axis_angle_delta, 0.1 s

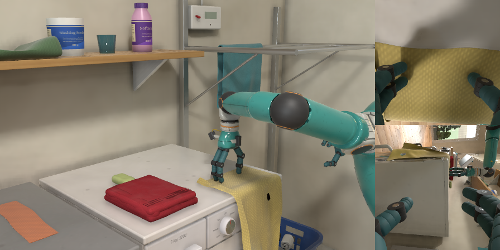R 317 -69 843, 8 99 -13, 1 13 99, 69, tips 0 -44 145, 12 43 147, -12 43 147. L 413 429 867, -1 1 -100, 0 -100 -1, 85, tips 0 52 145, 12 -50 147, -12 -51 147. Camera -363 1394 1317, 69 -69 -23, -71 -71 0

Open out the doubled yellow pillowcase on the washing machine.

right position: 0.0 0.0 0.0; gripper: 6.9; thumb: 0.0 0.0 0.0
left position: 4.1 -0.1 -0.2; rotation: -0.98 0.21 0.05 0.4; gripper: 8.5; thumb: 0.0 0.0 0.0; index: 0.0 0.0 0.0; middle: 0.0 0.0 0.0
